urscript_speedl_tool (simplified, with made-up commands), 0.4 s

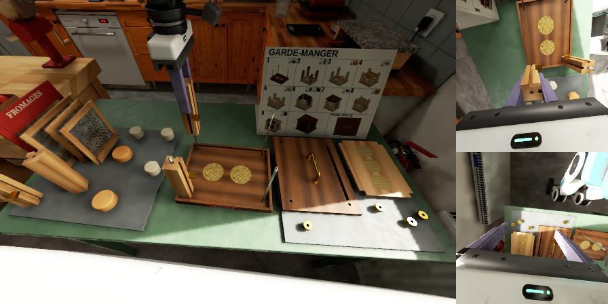R 421 202 74, 0 100 0, -99 0 10, 128. L -107 278 374, 0 100 0, -10 0 -99, 36. Base. Head 6 53. Camera 497, 0 80 61, 100 0 0

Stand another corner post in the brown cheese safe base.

right: speedl(in_tool([0.000, 0.000, 0.000, 0.00, 0.00, 0.00]), a=5)
right: rq_move(0)
left: speedl(in_tool([-0.001, 0.000, 0.068, 0.00, 0.00, 0.00]), a=5)
left: rq_move(205)
set_base([0.000, 0.000, 0.000])
set_head([0.00, 0.00])
